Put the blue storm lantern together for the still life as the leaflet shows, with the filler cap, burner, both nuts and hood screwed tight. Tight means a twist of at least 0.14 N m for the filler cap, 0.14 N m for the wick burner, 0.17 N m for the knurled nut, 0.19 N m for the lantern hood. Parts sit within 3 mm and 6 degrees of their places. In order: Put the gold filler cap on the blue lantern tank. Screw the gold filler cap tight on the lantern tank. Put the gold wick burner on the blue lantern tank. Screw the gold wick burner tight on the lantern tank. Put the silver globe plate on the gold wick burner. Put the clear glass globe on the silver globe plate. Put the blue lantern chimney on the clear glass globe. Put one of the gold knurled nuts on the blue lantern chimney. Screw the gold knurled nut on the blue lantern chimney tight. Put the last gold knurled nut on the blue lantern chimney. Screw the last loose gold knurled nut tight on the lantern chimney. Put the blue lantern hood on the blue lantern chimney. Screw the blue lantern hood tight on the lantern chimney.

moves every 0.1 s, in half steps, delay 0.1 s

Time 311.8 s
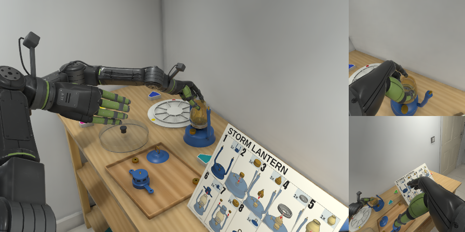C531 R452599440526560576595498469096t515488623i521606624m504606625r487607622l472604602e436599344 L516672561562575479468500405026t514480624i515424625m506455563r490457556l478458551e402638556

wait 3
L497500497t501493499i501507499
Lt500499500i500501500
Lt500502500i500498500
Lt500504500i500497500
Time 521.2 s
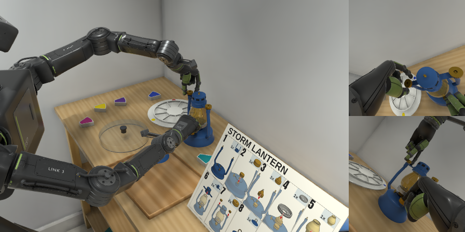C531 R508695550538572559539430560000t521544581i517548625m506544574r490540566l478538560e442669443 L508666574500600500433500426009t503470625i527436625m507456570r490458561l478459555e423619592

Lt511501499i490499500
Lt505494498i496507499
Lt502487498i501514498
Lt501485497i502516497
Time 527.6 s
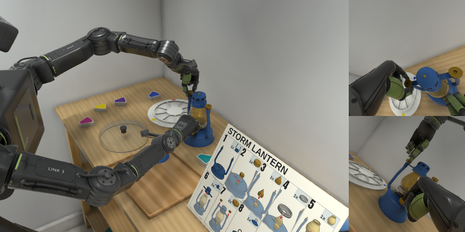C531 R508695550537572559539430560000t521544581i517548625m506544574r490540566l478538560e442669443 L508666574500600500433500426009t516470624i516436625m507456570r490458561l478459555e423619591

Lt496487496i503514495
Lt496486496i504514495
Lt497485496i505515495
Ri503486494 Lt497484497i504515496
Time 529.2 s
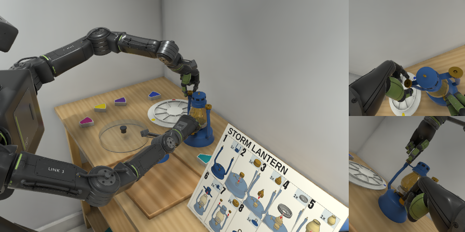C531 R508695550537572559539430560000t521544581i517548625m506544574r490540566l478538560e442669443 L508666574500600500433500426016t514475624i516432625m507456570r490458561l478459555e423619592

Ri503485494 Lt502485497i502515497
Lt498487497i502515497
hold
Ri503487495 Lt497488497i503514496
Lt497487497i504514496
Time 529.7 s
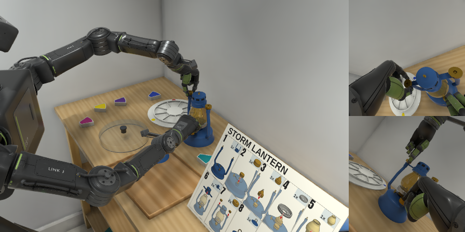C531 R508695550537572559539430560000t521544581i517547624m506544574r490540566l478538560e442668443 L508666574500600500433500426009t515469624i515436625m507456570r490458561l478459555e423619591

Lt496486496i504514495
Ri503486494 Lt497485497i504515496
Lt497484497
Lt499483497i502515496
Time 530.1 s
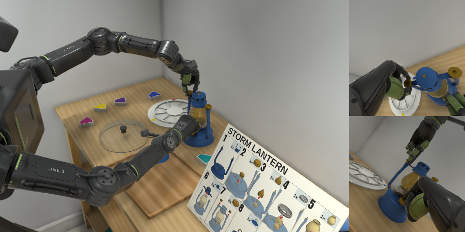C531 R508695550537572559539430560000t521544581i517548625m506544574r490540566l478538560e442669443 L508666574500600500433500426007t510468624i521439625m507456570r490458561l478459555e423619591

hold
Lt495497500i503501500
Lt494500499i504497500
Lt494501499i505496500
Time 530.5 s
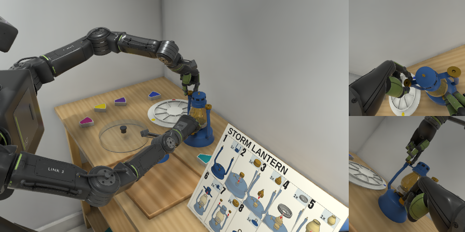C531 R508695550537572559539430560000t521544581i517548625m506544574r490540566l478538560e442669444 L508666574500600500433500426002t503466625i528443625m507456570r490458561l478459555e423619591

Lt498503499i502495500
Lt506506500i495493500
Lt513508500i488492500
Lt515506500i485494500
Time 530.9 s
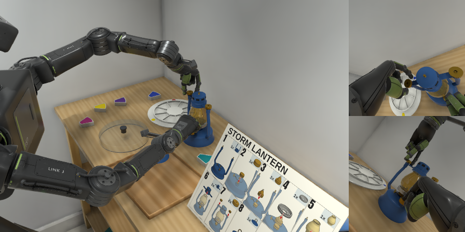C531 R508695550537572559539430560000t521544581i517548625m506544574r490540566l478538560e442669443 L508666574500600500433500426009t503470624i527436625m507456570r490458561l478459555e423619592

Lt511501500i490499500
Lt505493499i496507499
Lt502487498i501514498
Lt501485497i502515497
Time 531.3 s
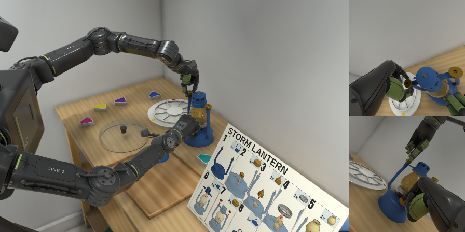C531 R508695550537572559539430560000t521544581i517548625m506544574r490540566l478538560e442669443 L508666574500600500433500426012t516472624i515434625m507456570r490458561l478459555e423619592

Lt497488497i502514496
Lt497488497i503514496
Lt497487496i504514495
Lt496486496i504515495
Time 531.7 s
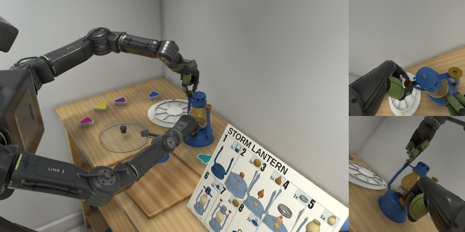C531 R508695550537572559539430560000t521544581i517548625m506544574r490540566l478538560e442669443 L508666574500600500433500426008t515469624i516436625m507456570r490458561l478459555e423619591

Lt496485497i504515496
Lt497484497i503515496
Lt498484497i502515496
Lt500483497i500514496
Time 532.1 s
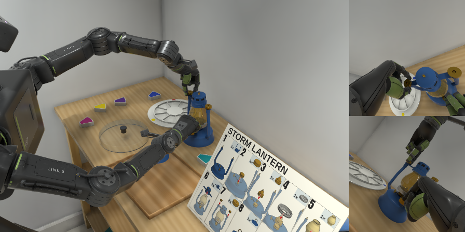C531 R508695550537572559539430560000t521544581i517548625m506544574r490540566l478538560e442669443 L508666574500600500433500426005t508468624i524440625m507456570r490458561l478459555e423619591

Li499513496
Ri503486494 Lt495498499i504499500
Ri503487494 Lt494501499i506496500
Lt496502499i504494500
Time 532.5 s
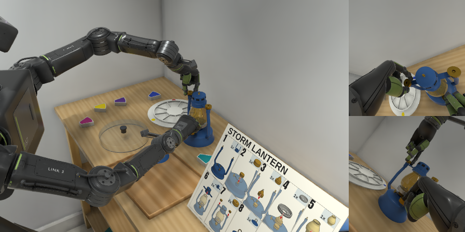C531 R508695550537572559539430560000t521544581i517548625m506544574r490540566l478538560e442669444 L508666574500600500433500426001t502466624i528443625m507456570r490458561l478459555e423619591

Lt502505500i498493500
Lt510508500i490492500
Ri502487494 Lt515508500i486493500
Lt513504500i488497500
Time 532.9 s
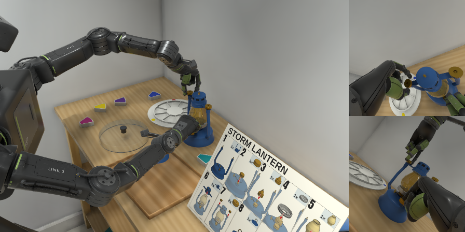C531 R508696550537572559539430560000t521544581i517549625m506544574r490540566l478538560e442669443 L508666574500600500433500426012t506472624i524434625m507456570r490458561l478459555e423619591

Lt508497499i494504499
Ri494485493 Lt503489498i499511498
Ri493485493 L497498500t501484497i501515497
R493530499 Lt498488497i502514497
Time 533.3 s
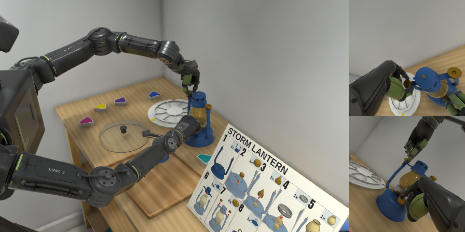C531 R509695549537571559540430560000t521544581i524549625m506544574r490540566l478538560e442668443 L508666574500600500433500426009t517469623i516436625m507456570r490458561l478459555e423619591

Ri500484493 Lt496489497
Ri504484493 Lt496489497i503514496
R503530492i505484493 Lt495488497i504514496
Lt495487497i504514496
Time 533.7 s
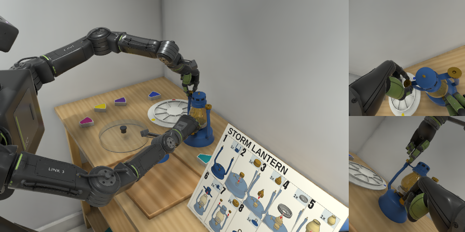C531 R508695550537572559539430560000t521544581i517548625m506544574r490540566l478538560e442669443 L508666574500600500433500426007t516468624i517437625m507456570r490458561l478459555e423619591

Ri505484493 Lt495485497i504515496
Lt496484497
Ri504484493 Lt497484497i501514496
Lt499484497i499513496
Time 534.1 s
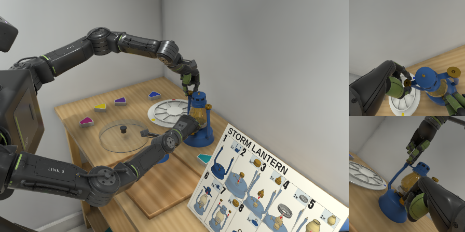C531 R508695550537572559539430560000t521544581i517548625m506544574r490540566l478538560e442669444 L508666573500600500433500426004t509467625i524441625m507456570r490458561l478459555e423619591

Lt493497499i504500500
Lt492499499i505497500
Lt493501499i505496500
Lt499504499i501494500
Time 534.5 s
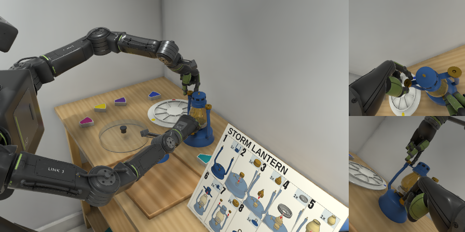C531 R508695550537572559539430560000t521544581i517548625m506544574r490540566l478538560e442668444 L508666574500600500433500426003t500466624i529442625m507456570r490458561l478459555e423619591

Lt507507500i493492500
Lt514508500i487492500
Lt515506500i486495500
Lt510500499i492501500
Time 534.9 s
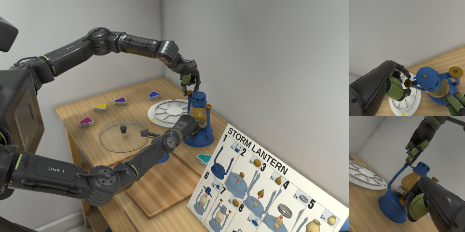C531 R508695550537572559539430560000t521544581i517548624m506544574r490540566l478538560e442668444 L508666574500600500433500426014t509473624i521433625m507456570r490458561l478459555e423619592

Lt505492498i498509499
Lt501485497i501515497
Lt498486497i502515496
hold
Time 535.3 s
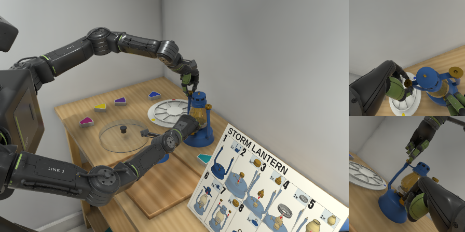C531 R508695550537572559539430560000t521544581i517547624m506544574r490540566l478538560e442668444 L508666574500600500433500426009t516469623i515436625m507456570r490458561l478459555e423619592

Lt497488497i503514496
Lt497487497i504515496
Lt496486497i504515496
Ri504485493 Lt497485497i504515496
